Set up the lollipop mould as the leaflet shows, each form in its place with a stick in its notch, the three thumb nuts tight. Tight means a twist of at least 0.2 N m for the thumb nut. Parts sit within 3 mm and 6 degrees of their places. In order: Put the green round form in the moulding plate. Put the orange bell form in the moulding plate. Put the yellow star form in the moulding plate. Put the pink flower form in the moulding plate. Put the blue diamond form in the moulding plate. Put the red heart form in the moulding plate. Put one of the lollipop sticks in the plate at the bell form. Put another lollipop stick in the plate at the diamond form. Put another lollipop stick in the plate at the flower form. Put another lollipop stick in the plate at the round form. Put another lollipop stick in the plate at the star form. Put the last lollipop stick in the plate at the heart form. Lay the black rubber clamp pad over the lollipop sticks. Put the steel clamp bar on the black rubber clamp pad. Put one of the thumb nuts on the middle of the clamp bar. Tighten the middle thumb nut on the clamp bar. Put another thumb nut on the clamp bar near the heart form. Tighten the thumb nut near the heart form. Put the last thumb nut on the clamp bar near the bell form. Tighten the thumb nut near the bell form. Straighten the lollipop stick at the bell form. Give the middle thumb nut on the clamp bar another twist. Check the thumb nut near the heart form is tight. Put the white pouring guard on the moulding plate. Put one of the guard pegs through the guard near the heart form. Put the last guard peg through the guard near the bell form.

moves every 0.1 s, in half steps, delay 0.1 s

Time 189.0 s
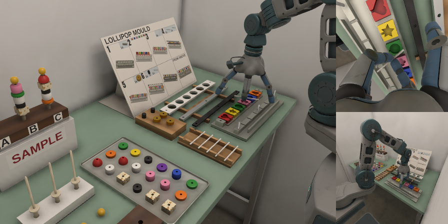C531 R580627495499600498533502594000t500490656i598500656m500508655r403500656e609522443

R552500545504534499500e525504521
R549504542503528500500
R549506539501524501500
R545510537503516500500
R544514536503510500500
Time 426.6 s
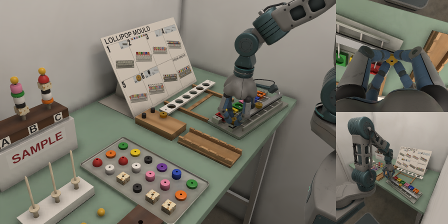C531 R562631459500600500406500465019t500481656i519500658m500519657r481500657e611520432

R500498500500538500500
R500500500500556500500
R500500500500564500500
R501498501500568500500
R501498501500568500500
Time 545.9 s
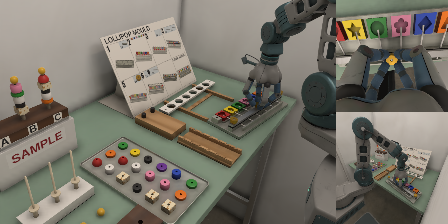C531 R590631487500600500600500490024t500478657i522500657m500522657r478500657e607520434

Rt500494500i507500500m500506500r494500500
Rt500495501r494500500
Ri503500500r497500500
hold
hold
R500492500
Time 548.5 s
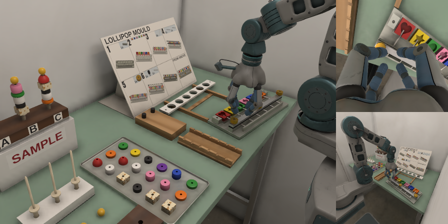C531 R567624464500600500584499554036t500472657i528500657m500528657r472500657e606519418

R481500482499484501500
R482500484500486500500
R485502487500488500500
R489506488500490500500
R492510491500492500500
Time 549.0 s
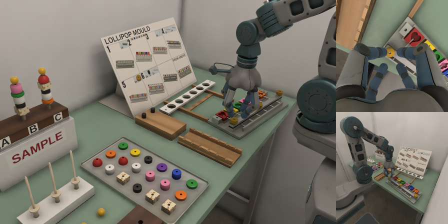C531 R563625460500600500577500564036t500472657i528500657m500528657r472500657e604519417

R495514494
R497518497
R499518499
R501516499
R500514500
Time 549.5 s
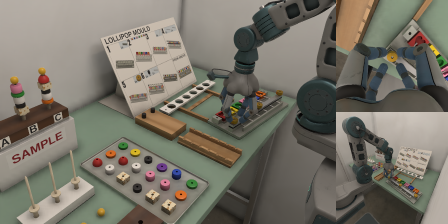C531 R562628459500600500576500565036t500472657i528500657m500528657r472500657e602519418

R500514500
R500510500
R500506500
R500504500
hold
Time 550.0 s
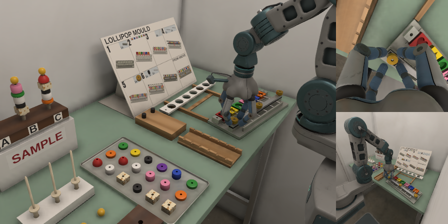C531 R562631459500600500576500565036t500472657i528500657m500528657r472500657e601519420

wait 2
Rt500505500i495500500m500496500r504500500
hold
Rt500505500
Rt500505500i495500500m500496500r504500500
Rt500505500i495500500m500496500r504500500
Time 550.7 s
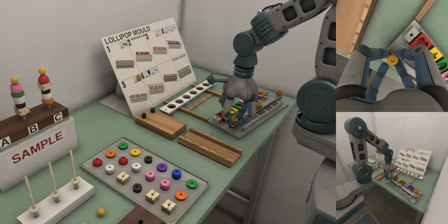C531 R562631459500600500576500565028t500477657i523500657m500524657r476500657e601519420

Rt500505500i495500500m500496500
Rt500499500i501500500m500499501r504500501
Rm500501500r504500500
Rt500506497i491500496m500493497r505500497
Rt500514494i479500490m500482491r516500491
Rt500517492i474500487m500477488r521500488
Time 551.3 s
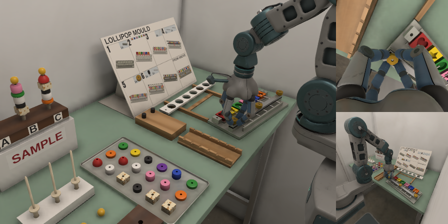C531 R562631459500600500576500565021t500481657i521500658m500521657r481500657e601519420

Rt500517491i475500486m500477487r522500487
Rt500518490i473500484m500474485r524500485
R501498501500506500500t500521489i469500481m500470482r528500482
R501498501500520500500
R501498501500530500500
R501498501500534500500
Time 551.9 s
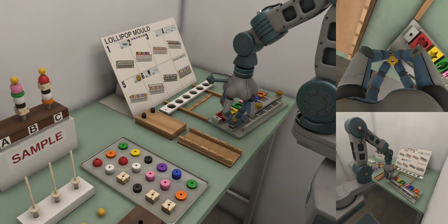C531 R562632459500600500581500559020t500481657i520500657m500520657r482500656e600519420

R501498501500532500500
R501498501500528500500
R501498501500520500500
hold
hold
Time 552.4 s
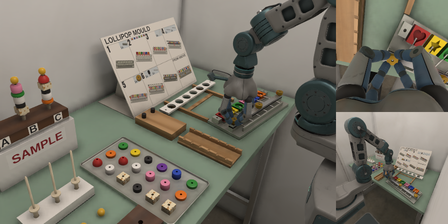C531 R562632459500600500592500540020t500481657i520500657m500520657r481500656e599519419

Rt500516492i475500486m499477487r521500488
Rt500506497i491500496m500492496r507500496
Rt500499500i501500500m500501500r499500500
Rt500497500i503500500m500503500r497500500
Rt500495500i505500500m500505500r495500500
R501500501t500493499i506500499m500507500r492500500
R500500500t500493499m500505500r494500500
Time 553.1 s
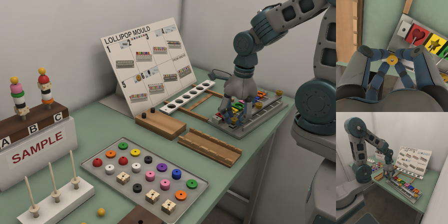C531 R562631459500600500592500539029t500476657i525500658m500524657r477500657e599519419

Rt500496500i503500500
Ri501500500
hold
Rt500501500
hold
Rr500500501
R500498500
R500490500500498500500
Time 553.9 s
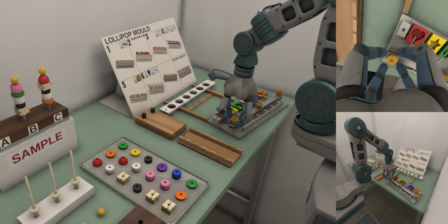C531 R562631459500600500592500539037t500472657i528500657m500528657r472500657e599519419

R500478500500496500500
R499464501500490500500
R498458504500486500500
R500472503
hold
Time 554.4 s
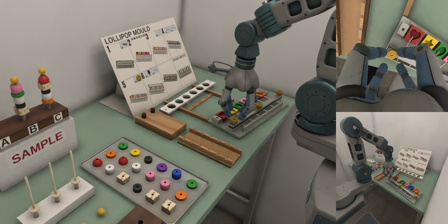C531 R562623460500600500589500546037t500472657i528500657m500528657r472500658e603519415

hold
hold
R492498510500484500500t500493500i506500500m500507500r493500499
R485496519500470500500t500481500i518500500m500518500r482500499
R482496525500464500500t500477500i523500500m500523500r477500500
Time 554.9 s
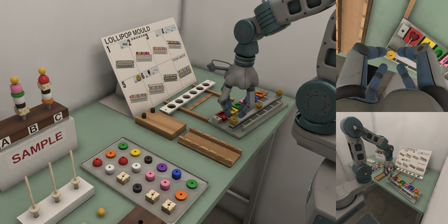C531 R561623462500600500583500555051t500465657i534500657m500534657r466500657e602519417

R483498526500462500500
R483498526500462500500t500492500
R483498526500462500500
R482498525500462500500
R483498523501462501500
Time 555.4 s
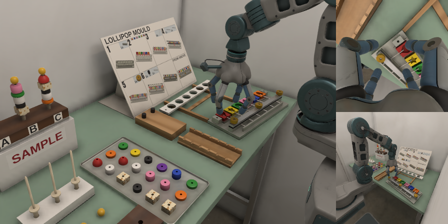C531 R556622468501600500559500581085t500448657i552500657m500552657r448500658e599519425

R483498523501462501500
R485498525500464500500
R483498526500464500500
R480500526500462500500
R482498525500462500500
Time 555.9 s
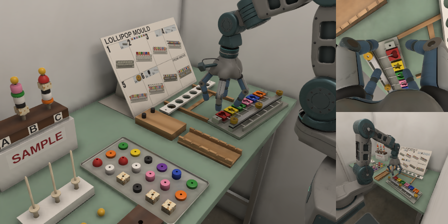C531 R552622474500600500530500595085t500448657i552500657m500552657r448500658e596521429

R482498525500462500500
R483498526501464501500
R483500526501464501500
R483500526500462500500
R482498525500462500500
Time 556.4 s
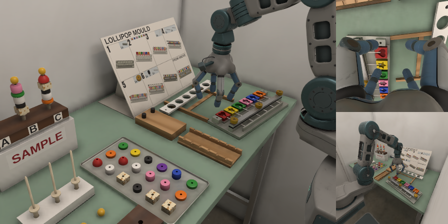C531 R547622481500600500495500600085t500448657i552500657m500552657r448500658e593523436

R482498525500462500500
R482500525501464501500
R482504525501464501500
R483504523500462500500
R483504523500462500500
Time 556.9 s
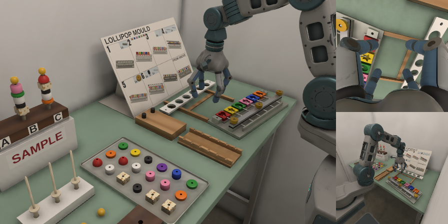C531 R542622488500600500461500592085t500448657i552500657m500552657r448500658e589526441

R482506525500462500500
R482506525500462500500
R483504526501464501500
R485504525501464501500
R483504523500462500500
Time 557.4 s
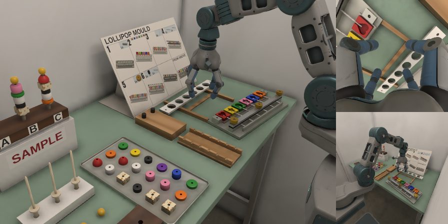C531 R537623495500600500429500570085t500448657i552500657m500552657r448500658e585531448

R482506525500462500500
R482506525500464500500
R483504523501464501500
R483504523501462501500
R482504525500462500500
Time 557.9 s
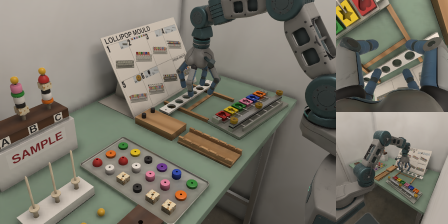C531 R532625502500600500409500541085t500448657i552500657m500552657r448500658e581536453

R483504526500462500500
R485506525500464500500
R483506523501464501500
R483506523501464501500
R485508522500464500500
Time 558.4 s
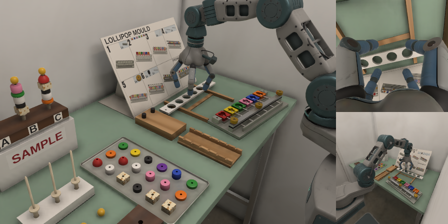C531 R528626508500600500400500507085t500448657i552500657m500552657r448500658e577543459

R488522519500470500500
R491536514501476501500
R494536508501484501500
R497526506500490500500
R497514503
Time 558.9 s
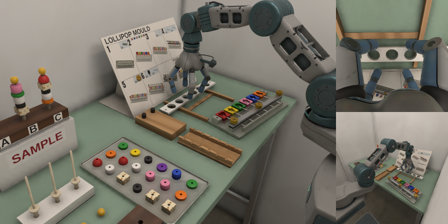C531 R526633512500600500401500487085t500448657i552500657m500552657r448500658e575549462

hold
hold
hold
R500506500
R501514499
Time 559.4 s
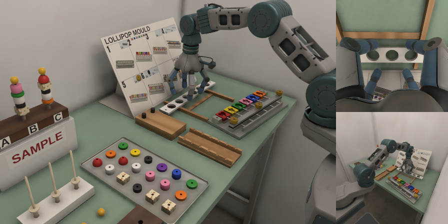C531 R525634512500600500401500486085t500448657i552500657m500552657r448500658e574550462

R501520499
R500520500
R500516500
R500514500
R500510500
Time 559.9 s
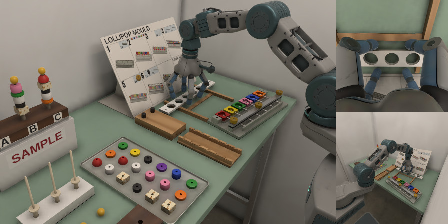C531 R526639511500600500401500486085t500448657i552500657m500552657r448500658e574551463

R500508500
hold
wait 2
Rt500505500i495500500m500495500r505500500
hold
Rt500505500i495500500m500495500r505500500
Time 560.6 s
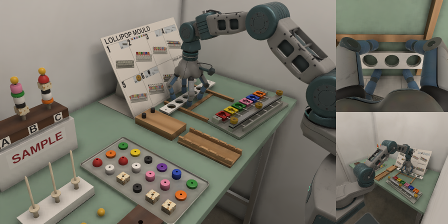C531 R526640511500600500401500486081t500450657i550500657m500550657r450500658e574551463

Rt500505500i495500500m500495500r505500500
Rt500505500i495500500m500495500r505500500
Rt500505500i495500500m500495500r505500500
Rt500505500i495500500m500495500r505500500
Rt500499500i495500500m500495500r502500500
Rt500501500i499500500m500498500
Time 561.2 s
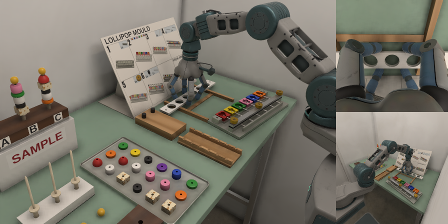C531 R526640511500600500401500486065t500458657i541500657m500542657r458500658e574551463

Rt500506498i491500497m500491497r511500497
Rt500513497i483500495m500483495r519500495
Rt500516495i478500492m500478492r523500492
Rt500514496i479500493m500479493
R500496500
R500492500
R500488500
R501484499
R501482499
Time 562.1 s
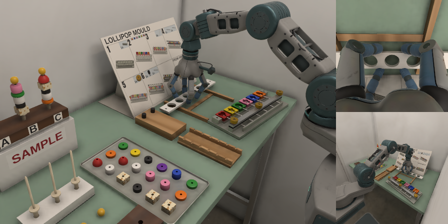C531 R526638511500600500401500486062t500460657i540500657m500541657r459500657e574550463

R501480499
R500482500
R500486500
R500492500
R500496500
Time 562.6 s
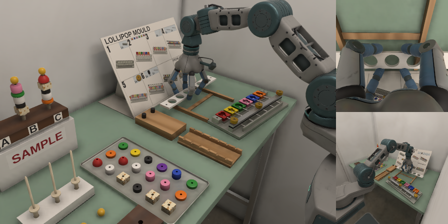C531 R526634511500600500401500487062t500460657i540500657m500541657r459500657e574549462

hold
hold
R506496497500502500500
R510490496
R516484494
R520480492500502500500
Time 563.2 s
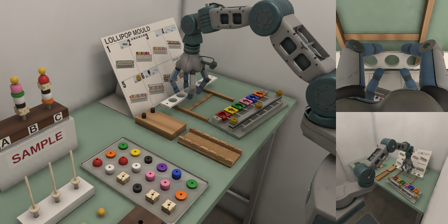C531 R527633511500600500401500487062t500460657i540500657m500541657r459500657e576547461

R529480490
R536482489500502500500
R545490484500504500500e539468489
R555496480500506500500
R565498479500506500500
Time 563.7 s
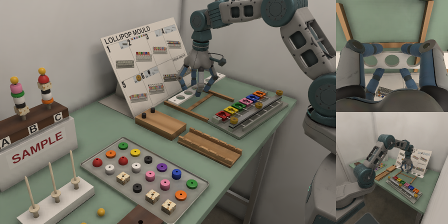C531 R536629507499600500400500490062t500460657i540500657m500541657r460500657e585538458

R566498478499506499500
R565498479499506499500
R562498479
R559498479499504499500
R556498481499506499500
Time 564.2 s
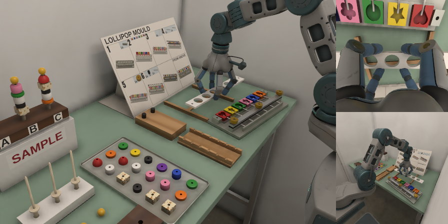C531 R552629502499600500400499495062t500460657i540500657m500541657r460500657e595531454

R550498484
R546498485500504500500
R542498486
R539500486499504499500
R535502487
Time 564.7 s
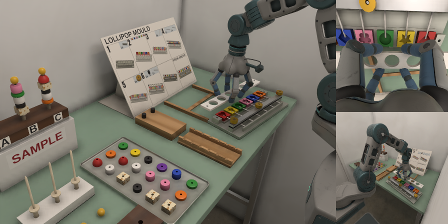C531 R566629498499600500400499499062t500460657i540500657m500541657r460500657e606525449

R530504489
R522508491500502500500
R517512492
R512514495
R510512496
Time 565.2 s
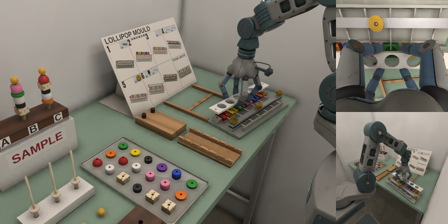C531 R573631495500600500400500501062t500460657i540500657m500541657r460500657e609524448

R507510499
R506508497
hold
hold
hold
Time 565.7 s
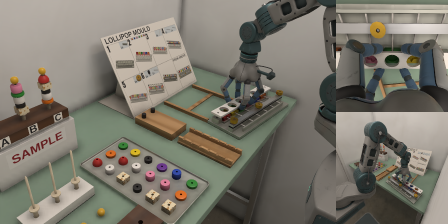C531 R574633495500600500400500501062t500460657i540500657m500541657r460500657e609524449

R500502500
R500508500501500499500
R499510499
R499508499
R500506500
R500504500
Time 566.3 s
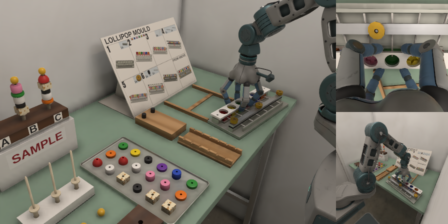C531 R574636494500600500400500501062t500460657i540500657m500541657r460500657e608525449

hold
Ri480499494r521499493
Ri480499494r521499493
Ri480499494r521499493
Ri480499494r521499493
R500500500i480499494r521499493
R503502500i480499494r521499493
Ri480499494r521499493
R500500500i480499493r521499492
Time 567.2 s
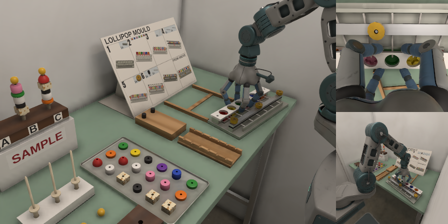C531 R574636495500600500400500501062t500460657i540500657m500541657r460500657e608525450

Ri480499493r521499492
Ri480499494r521499493
R500500500i480498493r521498493
Ri480498493r521498493
Rt500510497i485499495m500485495r516499495
Rt500503499i495500499m500495499r505500499
Rt500499500i501500500m500501500r499500500
Rt500497500i503500500m500503500r497500500
Rt500495500i505500500m500505500r495500500
Rt500491500i509500500m500508500r492500500
Rt500492500i509500500m500508500r491500500
Rt500496500i505500500m500504500r495500500
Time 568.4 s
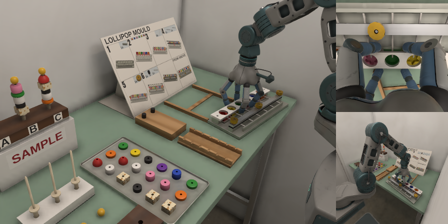C531 R574636495500600500400500501074t500454657i546500657m500546657r454500657e608525450

Rr499500500
R500500500501502501500
hold
R501500499500500500500
hold
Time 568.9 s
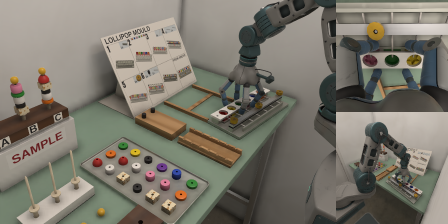C531 R574636495500600501400500502082t500449657i551500657m500550657r450500657e608525449

hold
R500492500
R500484500
R500474500
R499466499
R493460498
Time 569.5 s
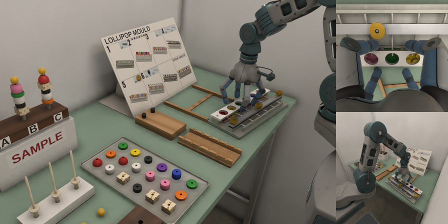C531 R575632494500600501400500501082t500449657i551500657m500550657r450500657e610524447

R489460497
R493474498
hold
hold
hold
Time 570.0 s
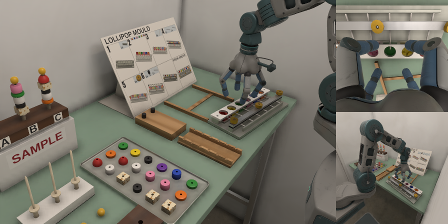C531 R573625494500600501400500501082t500449657i551500657m500550657r450500657e611523445

R490498498t500505500i495500500m500495500r506500500
R480498496t500511500i489500500m500489500r512500500
R466498493500498500500t500511500i488500500m500489500r512500500
R455496492t500511500i489500500m500489500r512500500
R441496489500496500500t500511500i489500500m500489500r512500500
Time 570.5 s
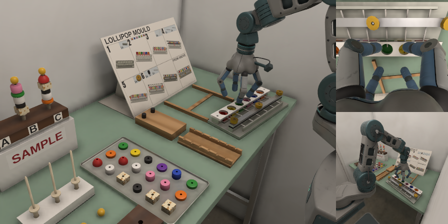C531 R569625493500600501400500501065t500459657i542500657m500542657r459500657e609523445

R428494487t500511500i489500500m500489500r512500500
R416492485500496500500t500511500i489500500m500489500r512500500
R409492483t500504500i490500500m500490500r505500500
R407492482500496500500t500504500i496500500m500496500r505500500
R410492482500496500500t500503500i496500500m500496500
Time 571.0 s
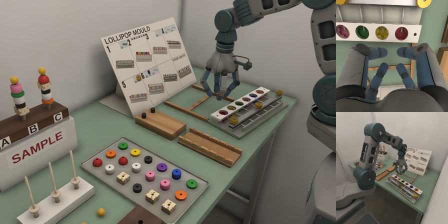C531 R549623489500600501400500498034t500474657i527500657m500527657r475500658e596526445

R414496483499496501500t500503499i496500498m500496498r506500498
R419500485t500502500i498500500m500498500r501500500
R424502485501496501500t500504499i494500498m500494498r507500497
R429504484t500500501i500500501m500500501r498500501
R431506487500496500500t500502499i495500498m500496498r505500498
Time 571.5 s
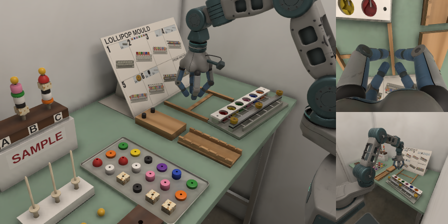C531 R525623484500600500400500494024t500478656i521500656m500521656r480500656e578533445

R435506488t500499501i503500501m500503501r496500501
R440506487m500502501r497500501
R443506487501498501500
R448504490501496501500
R451504491
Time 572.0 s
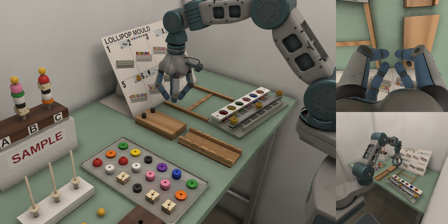C531 R508624481501600500400501492026t500477657i523500657m500522657r478500657e566541444

R455504489
R459504491500498503500
R466506493
R473510497500498500500
R479514498
